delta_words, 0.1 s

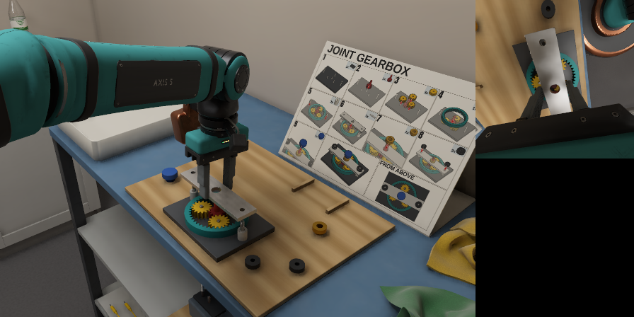R -44 496 722, -5 100 -5, -78 -8 -62, 44. Camera 591, 0 51 86, 100 1 0

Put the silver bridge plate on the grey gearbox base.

R right 0 tipleft 1 close 9
